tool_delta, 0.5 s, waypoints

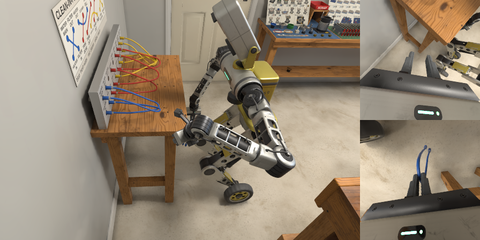R 150 1226 1301, 0 100 3, -99 0 -16, 7. L 28 693 621, -32 83 47, 83 0 56, 31. Base. Camera 1590, 3 69 73, 100 -4 0

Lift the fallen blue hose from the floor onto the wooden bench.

R496500388500500500493 L563500408
